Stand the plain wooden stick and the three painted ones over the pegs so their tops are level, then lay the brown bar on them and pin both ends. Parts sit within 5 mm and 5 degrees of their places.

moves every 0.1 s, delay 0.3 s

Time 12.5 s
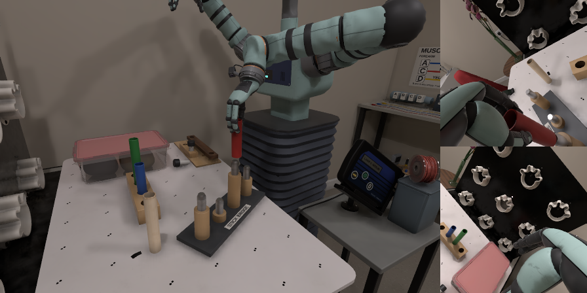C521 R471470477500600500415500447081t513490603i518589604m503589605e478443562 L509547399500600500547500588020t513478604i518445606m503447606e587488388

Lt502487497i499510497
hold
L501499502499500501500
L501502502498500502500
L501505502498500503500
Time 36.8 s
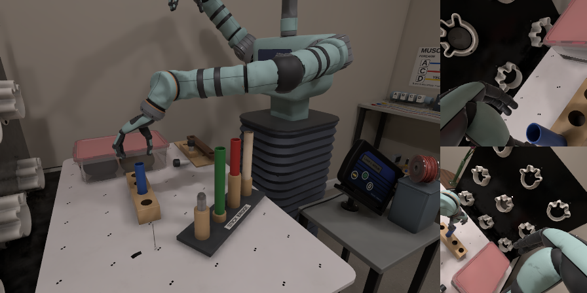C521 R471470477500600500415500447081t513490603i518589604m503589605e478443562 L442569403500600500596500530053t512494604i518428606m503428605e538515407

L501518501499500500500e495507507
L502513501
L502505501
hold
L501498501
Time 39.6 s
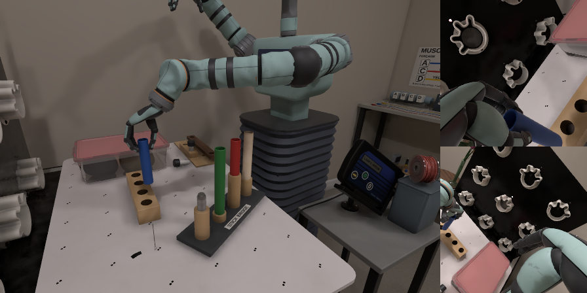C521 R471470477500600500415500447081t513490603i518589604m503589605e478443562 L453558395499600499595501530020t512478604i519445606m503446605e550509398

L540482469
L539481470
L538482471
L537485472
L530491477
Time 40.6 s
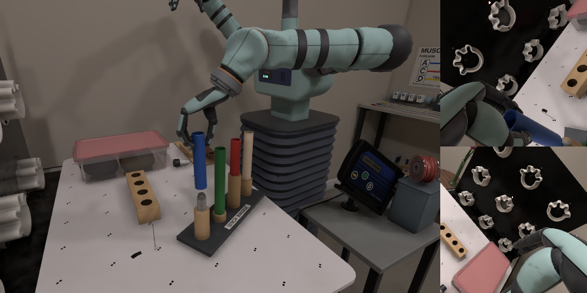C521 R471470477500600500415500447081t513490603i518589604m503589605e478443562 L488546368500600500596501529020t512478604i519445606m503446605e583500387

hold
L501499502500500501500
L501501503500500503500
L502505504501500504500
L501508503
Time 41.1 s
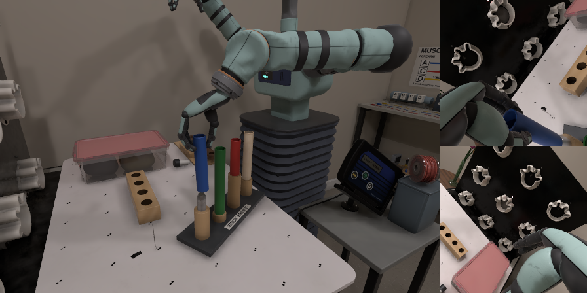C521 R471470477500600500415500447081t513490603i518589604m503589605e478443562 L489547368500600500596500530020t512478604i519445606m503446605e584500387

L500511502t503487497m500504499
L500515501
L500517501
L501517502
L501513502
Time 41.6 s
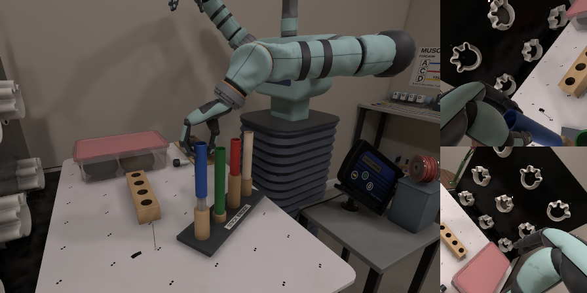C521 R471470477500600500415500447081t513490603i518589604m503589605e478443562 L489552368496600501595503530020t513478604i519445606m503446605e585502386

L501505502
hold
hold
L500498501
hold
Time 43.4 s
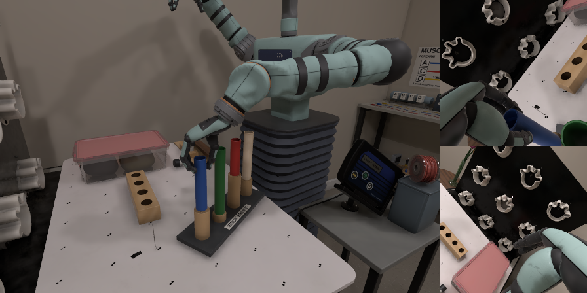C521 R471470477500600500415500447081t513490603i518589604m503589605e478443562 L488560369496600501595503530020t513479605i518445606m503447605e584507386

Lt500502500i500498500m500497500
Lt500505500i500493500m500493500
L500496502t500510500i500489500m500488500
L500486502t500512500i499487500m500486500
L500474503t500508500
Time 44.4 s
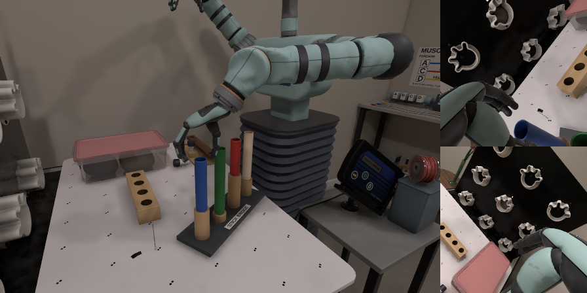C521 R471470477500600500415500447081t513490603i518589604m503589605e478443562 L487549371496600501595503530052t513493605i518428606m503429605e583501387

L480512550500498500500
L484513551500498500500
L488512552
L492511553500499500500
L495512553500498500500
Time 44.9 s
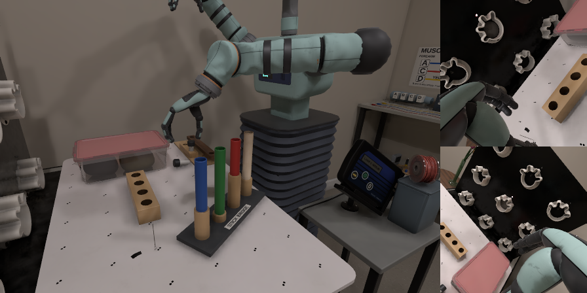C521 R471470477500600500415500447081t513490603i518589604m503589605e478443562 L475552396498600500594502533053t513493605i518428606m503428605e570503389

L498512553500498500500
L501512554500498500500
L502513554e472509515
L503513553500499499500e470507518
L503512553501498499500
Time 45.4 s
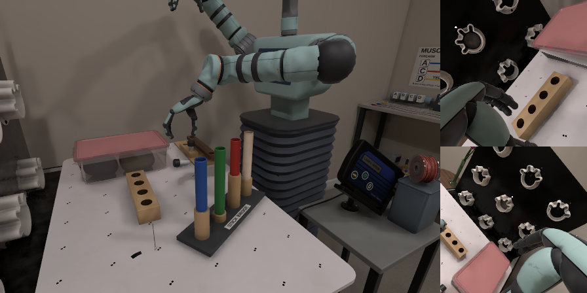C521 R471470477500600500415500447081t513490603i518589604m503589605e478443562 L471559422498600500593502536053t513493605i518428606m503428605e559507393

L503511553500498500500
L504512553500498500500
L504512553
L505513553500499499500
L506513553500498499500
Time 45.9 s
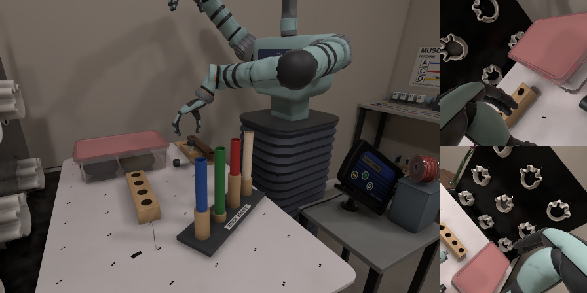C521 R471470477500600500415500447081t513490603i518589604m503589605e478443562 L472567454498600499592502540053t513493605i518428606m503428605e539514407

L506512553500498500500
L507512552500498500500
L508512552
L509513551500499500500
L509517546
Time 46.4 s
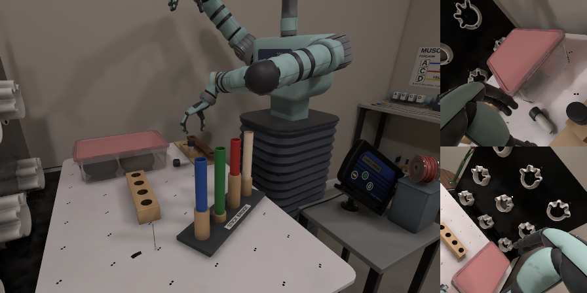C521 R471470477500600500415500447081t513490603i518589604m503589605e478443562 L473574481500600499591501543053t513493605i518428606m503428605e526519424

L507521538501499500500e495513537
L505521524
L503517510
L502509502
hold
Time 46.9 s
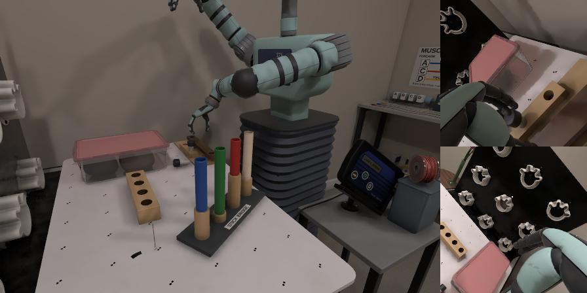C521 R471470478500600500415500447081t513490603i518589604m503589605e478443562 L476585509500600499589500545053t513493605i518428606m503428605e519527450

hold
hold
hold
hold
L502499499
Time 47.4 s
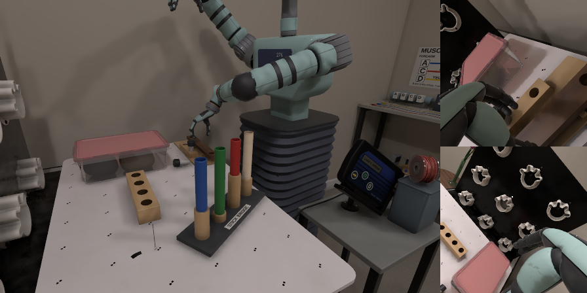C521 R471470477500600500415500447081t513490603i518589604m503589605e478443562 L477589510500600500589500545053t513493605i518428606m503428605e519528451

L502499498
hold
hold
hold
L501506499500499501500
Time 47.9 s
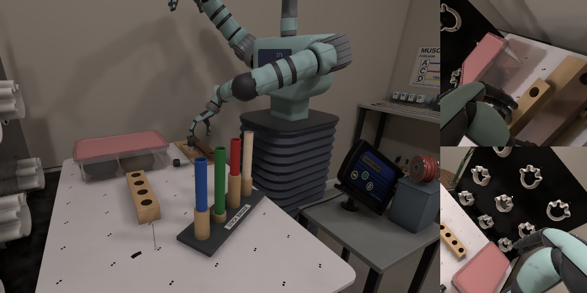C521 R471470478500600500415500447081t513490603i518589604m503589605e478443562 L477589509500600500589500545053t513493605i518428606m503428605e519529450

L501514499
L501519499e506517502
L501520499e509523502
L502516500e508518502
L502511500
L501505500
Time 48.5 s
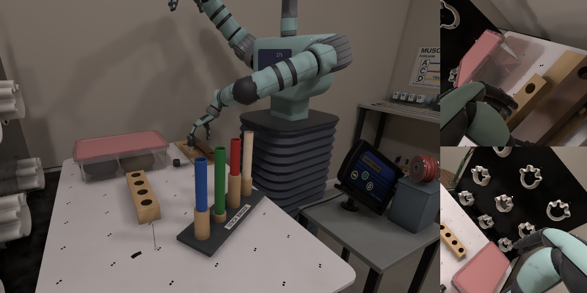C521 R471470478500600500415500447081t513490603i518589604m503589605e478443562 L477597509500600500589500546053t513493605i518428606m503428605e522536451

hold
hold
L501499499
Lm501499501
hold
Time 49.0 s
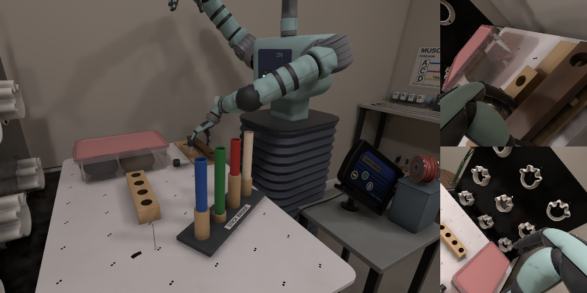C521 R471470478500600500415500447081t513490603i518589604m503589605e478443562 L477601509499600500589501546052t513493605i518428606m503429605e523538452

Lt500494500i500504500m500505501
Lt500488500i500509500m500511500
Lt500488500i500510500m500512500
Lt500490500i500511500m500506500
Lt500502499m500501499
Lt500497499i500504499m500504499
Lt501488498i500507498m500506498
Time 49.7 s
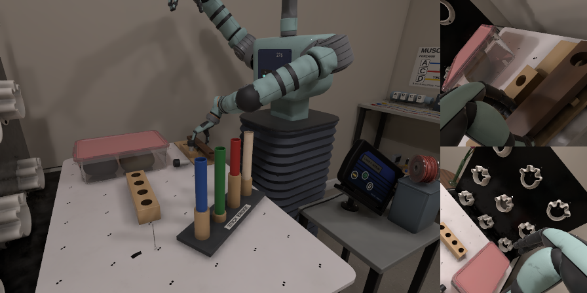C521 R471470478500600500415500447081t513490603i518589604m503589605e478443562 L477601509499600500589501546035t513485605i518437606m504437606e523538452

Lt501479496i500510497m500507498
L501492500t502478495i499511497
L501480500i499512497m500507498
L501468499m500508498
L501456500t501480495e492480494
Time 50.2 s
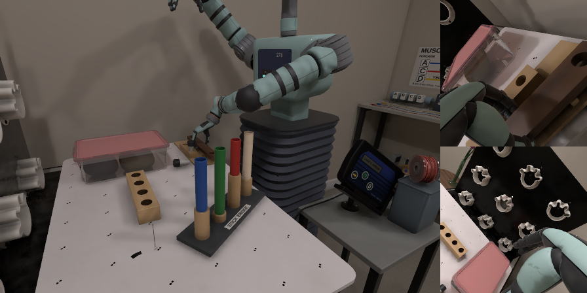C521 R471470478500600500415500447081t513490603i518589604m503589605e478443562 L477601509500600500589501546033t513485605i518440605m503439605e523538452

L501449500e491475494
L502447498e491473493
L503448493500502500500
L504450485500504500500
L506454475499506499500
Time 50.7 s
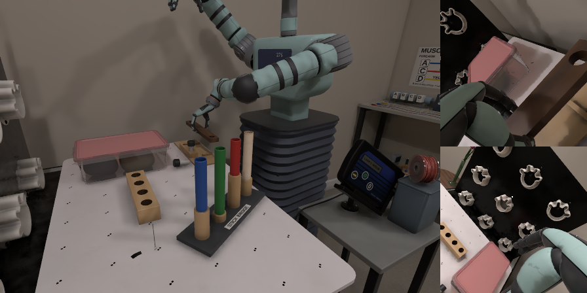C521 R471470478500600500415500447081t513490603i518589604m503589605e478443562 L477580509499600500589501546033t513484604i517439605m503439606e520530449

L508461465499509499500
L510470458500511500500
L511478453500512500500e526503449
L512484450499512499500e533510449
L512488449499513499500
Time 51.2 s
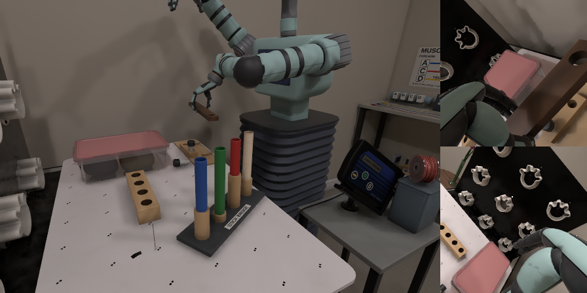C521 R471470478500600500415500447081t513490603i518589604m503589605e478443562 L480555494499600500595501532033t513484604i517439605m503439606e523515429

L512491449500513500500
L512494449500513500500
L512495449499513500500
L512497449499512499500e551510469
L512499449500512499500
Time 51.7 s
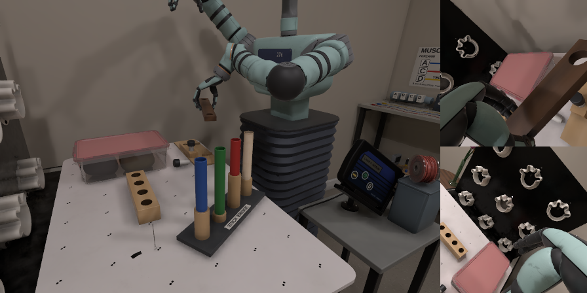C521 R471470477500600500415500447081t513490603i518589604m503589605e478443562 L487549466499600501600501508033t513484604i517439605m503439606e546521403

L511499449500513500500
L511498450499513500500t500480495
L511498450499513500500
L511496450499513500500
L511495450499512500500e532497495
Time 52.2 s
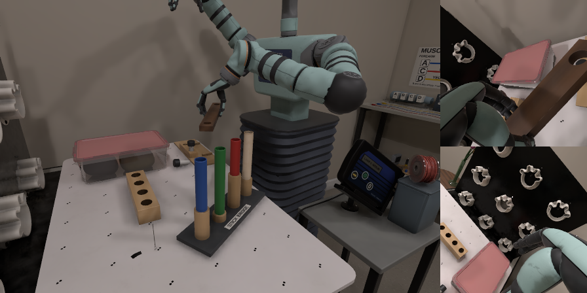C521 R471470477500600500415500447081t513490603i518589604m503589605e478443562 L494549437499600501599501483033t513484604i517439605m503439606e574523390

L511494450500512500500e524498498
L511493450500513499500e517496498
L511493452499513500500
L510494455499512500500
L508498464499509499500
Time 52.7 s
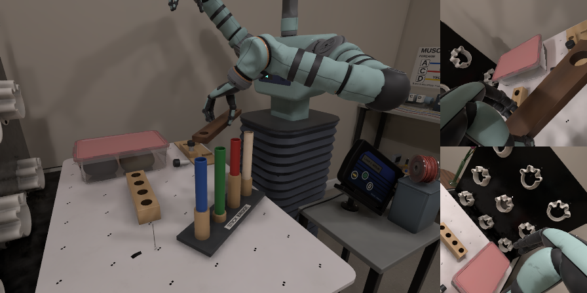C521 R471470477500600500415500447081t513490603i518589604m503589605e478443562 L500546409499600501592501460033t513484604i517439605m503439606e591520388

L505504478499506500500
L503505491499503500500
L501502498
hold
hold
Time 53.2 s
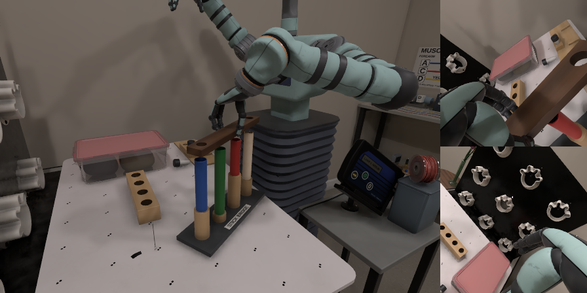C521 R471470477500600500415500447081t513490603i518589604m503589605e478443562 L504547392499600501585502447033t512484604i517439605m503439606e593520388

L501498502499500500500
hold
hold
hold
hold
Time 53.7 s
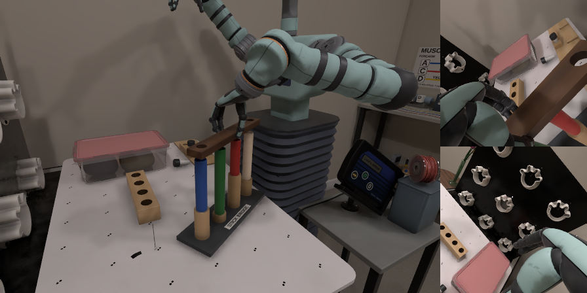C521 R471470477500600500415500447081t513490603i518589604m503589605e478443562 L504548391499600500585501447033t512484604i517439605m503439606e593520388

L500497503
hold
L500498503
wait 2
L500501501500501501500
L499504502500501503500
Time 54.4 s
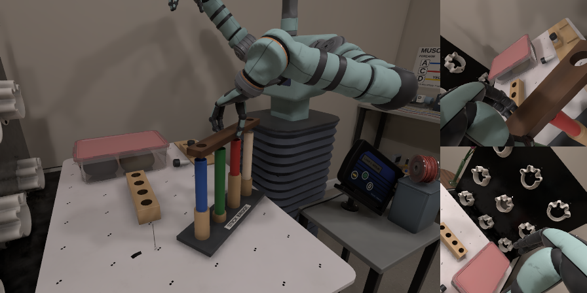C521 R471470477500600500415500447081t513490603i518589604m503589605e478443562 L504548392499600500585501447033t512484604i517439605m503439606e593520388

L500505502
L500505502
L500503502
L501501501
L501499501
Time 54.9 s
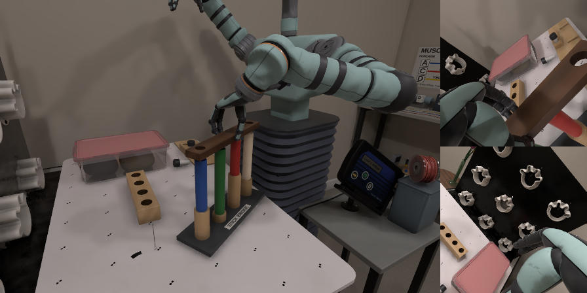C521 R471470477500600500415500447081t513490603i518589604m503589605e478443562 L504550392497600500584503446033t512484604i517439605m503439606e593523388

hold
hold
L500500502t500490498i500506499m500504499
L500501502t499500500i500501500m500501500
Lt500501500i500499500m500499500
Lt500501500i500498500m500498500
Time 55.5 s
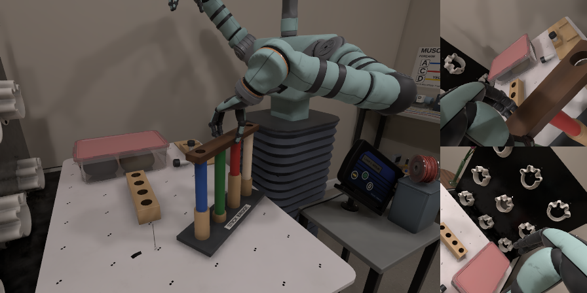C521 R471470477500600500415500447081t513490603i518589604m503589605e478443562 L504551392497600500584503446033t512484604i517439605m503439606e593523388

Lt500501500i500497500m500497500
Lt500502500i500497500m500497500
Lt500507500i500492500m500492500
L501497501t500509500i500490500m500490500
L501486501t500506500
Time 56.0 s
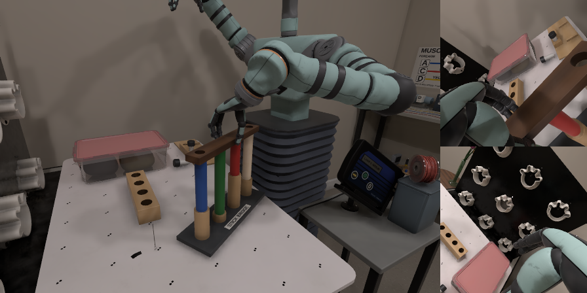C521 R471470477500600500415500447081t513490603i518589604m503589605e478443562 L504552392497600500584503446038t512487604i517436606m503436606e593523389

L500474503
L497468513500497500500m501499499
L493470524500493500500
L489487536500489500500
L486506546500486500500
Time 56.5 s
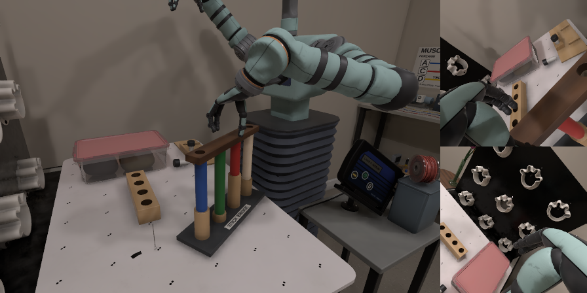C521 R471470477500600500415500447081t513490603i518589604m503589605e478443562 L503545393497600500585503447056t512495605i517426606m503426606e593520388

L484514550501485500500e482511503
L484516551501485500500e476514505
L484516551500485500500e471513506
L484516551500484500500e465512508
L484516551501484500500e460515512
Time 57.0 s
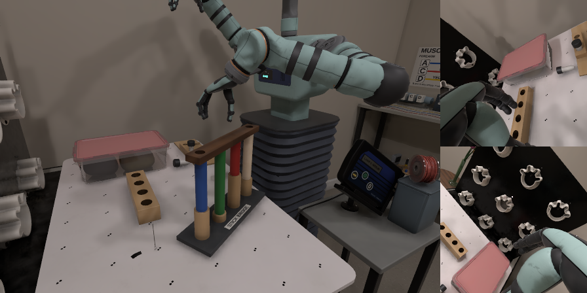C521 R471470477500600500415500447081t513490603i518589604m503589605e478443562 L495545418498600500596502471057t512495605i517426606m504426605e585520388

L484516551501484500500e457516517
L485516550500484500500e454515522
L485515550500485501500
L485515550500485501500
L485515550500484500500
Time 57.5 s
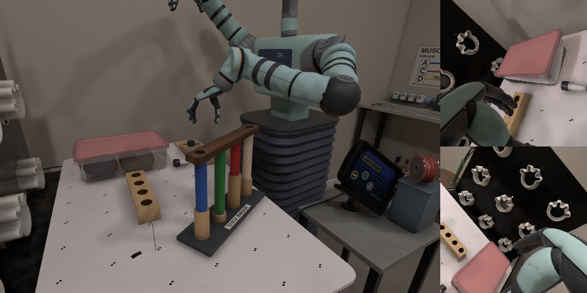C521 R471470477500600500415500447081t513490603i518589604m503589605e478443562 L486554442499600500600501499057t512495605i517426606m504426605e567525393

L485516550500484500500
L484516550501484500500
L485515550501484500500
L486516549500485500500
L487521543500487500500
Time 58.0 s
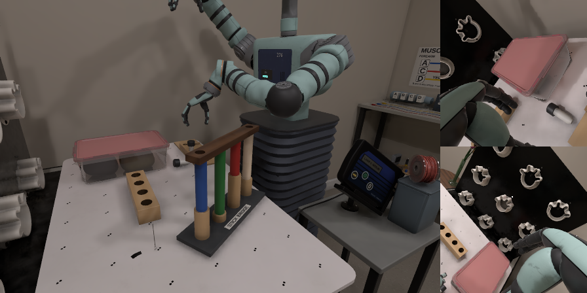C521 R471470477500600500415500447081t513490603i518589604m503589605e478443562 L475565472500600499595500531057t512495605i517426606m504426605e536532417

L489524536501488501500
L494523522501492501500
L499519508
L501510501
L502502500501500500500
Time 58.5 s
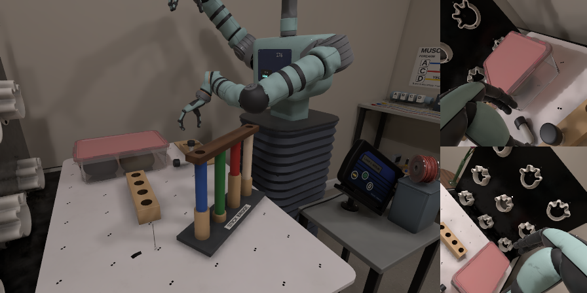C521 R471470478500600500415500447081t513490603i518589604m503589605e478443562 L468577493500600499585500552057t512495605i517426606m504426605e525537441

hold
hold
hold
hold
L501499498
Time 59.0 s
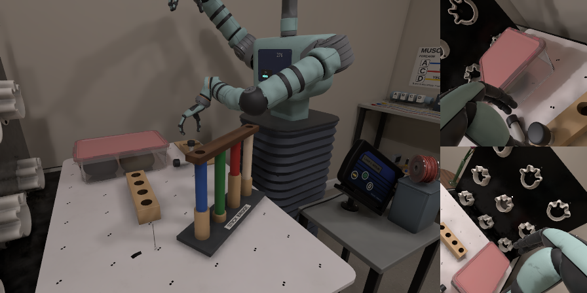C521 R471470477500600500415500447081t513490603i518589604m503589605e478443562 L468580494500600500585500553057t512495605i517426606m504426605e526538442

L502499497
hold
hold
hold
L501506500
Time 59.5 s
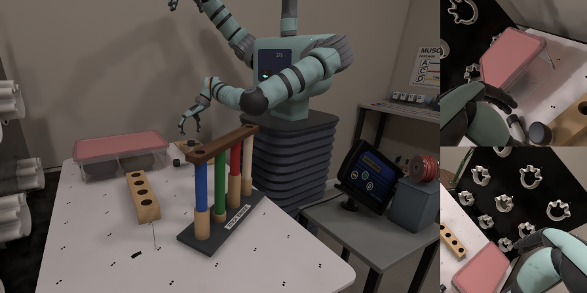C521 R471470478500600500415500447081t513490603i518589604m503589605e478443562 L468580493500600500585500553057t512495605i517426606m504426605e526539441

L500514500500499500500
L500519500
L501521500
L501517499
L501511499
L502505499
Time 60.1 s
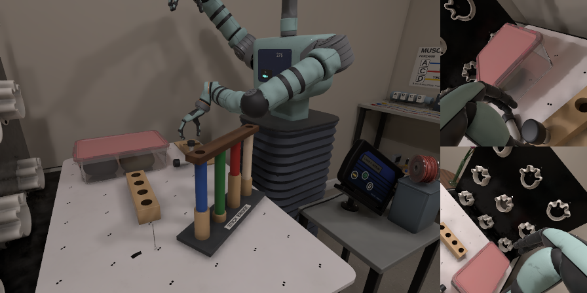C521 R471470478500600500415500447081t513490603i518589604m503589605e478443562 L467587493500600500584500554057t512495605i517426606m504426605e527542442

L502501500
hold
hold
Lt501497500i500502500m500503500
Lt501492500i500507500m500508500
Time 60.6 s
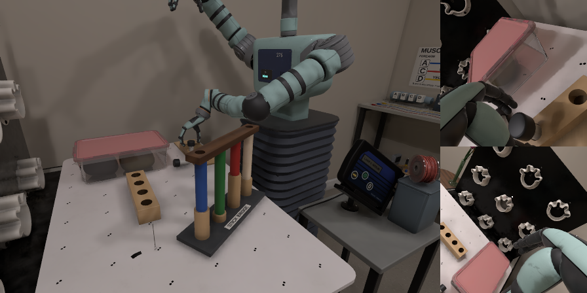C521 R471470478500600500415500447081t513490603i518589604m503589605e478443562 L467592493500600500584500554057t512495605i517426606m504426605e528543443

Lt500488500i500511500m500512500
Lt500489500i500511500m500512500
Lt500490500i500512500m500512500
Lt500490500i500511500m500510500
Lt500492500i500507500m500505500
Lt500498499i500503499m500500499
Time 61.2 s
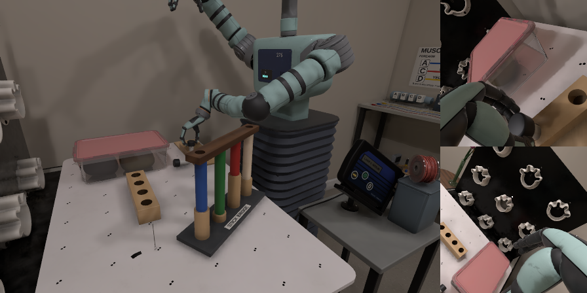C521 R471470478500600500415500447081t513490603i518589604m503589605e478443562 L467592493500600500584500554033t513484605i517438606m504439605e528543443

Lt501493498i500505498m500501499
Lt501488496i500508497m500503498
L501496500t501487497
L501486500t501487497i500509498m500505499
L502475499
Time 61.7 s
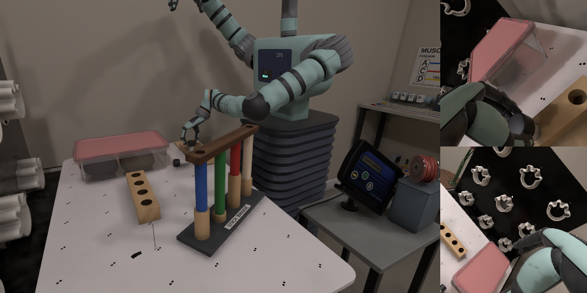C521 R471470478500600500415500447081t513490603i518589604m503589605e478443562 L467592493500600500584500554026t513481605i518443605m504443605e528543443

L502463495e495486492
L502454489500499500500e494482488
L504453481500498500500e497482482
L505455473500498500500e498479476
L505455470500498500500e497466471
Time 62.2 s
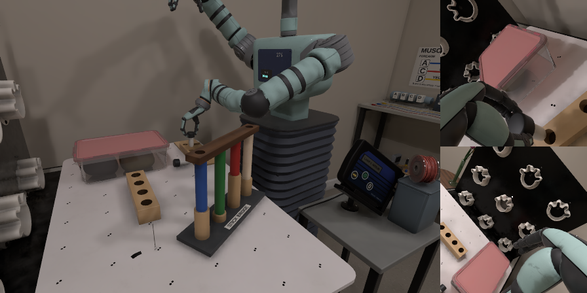C521 R471470478500600500415500447081t513490603i518589604m503589605e478443562 L468580492500600500584500554025t513481604i518443606m504444605e527540441

L506456469499497500500e499462471
L506456468499497499500
L506458466500497499500
L506462462500497500500
L507466459499496500500e516480472
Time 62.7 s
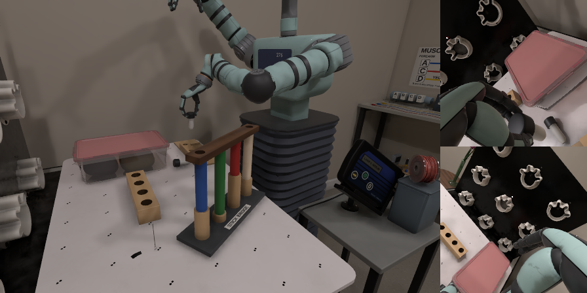C521 R471470477500600500415500447081t513490603i518589604m503589605e478443562 L470553475499600500582500557025t513481604i518444606m504444605e527521424

L508472455500496499500e520487472
L508478452500497499500e523494472
L508485450499497500500e526501473
L508490449499497500500e528506476
L508494449500497500500e529510479
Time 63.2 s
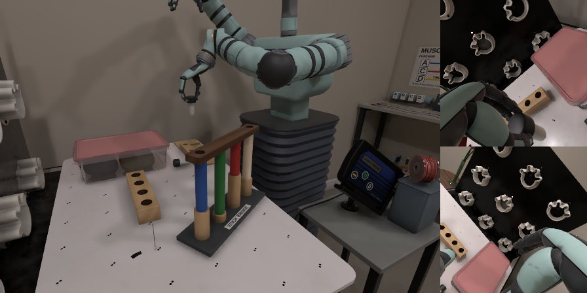C521 R471470477500600500415500447081t513490603i518589604m503589605e478443562 L474537451500600501578500562025t513481604i518444606m504444605e537512408

L509497449500497500500e529512482
L509499449499497500500e528513484
L508498449499497500500e526511487
L508498450e524509489
L508497450499497500500e523507491
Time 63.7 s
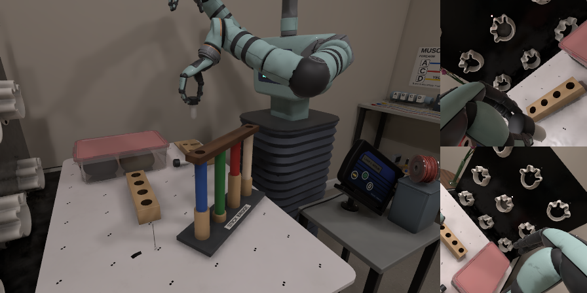C521 R471470477500600500415500447081t513490603i518589604m503589605e478443562 L479535423499600500575500566025t513481604i518444606m504444605e554517397

L508496450499497500500e520505493
L508494450500497500500e517502494
L508493450500497500500e514501495
L508492450499497500500
L508493453499497500500t502487497i499509497
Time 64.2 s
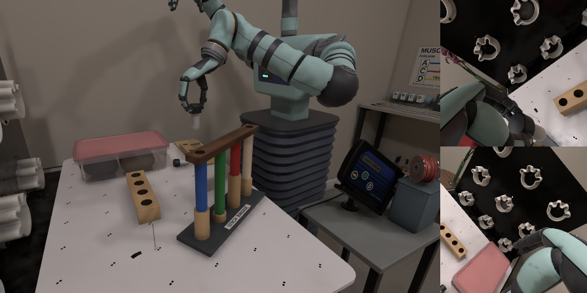C521 R471470477500600500415500447081t513490603i518589604m503589605e478443562 L483534397500600501572500569025t513481604i518444606m504444605e565520393

L507496458
L505501471499498501500
L503505484
L501503494
hold
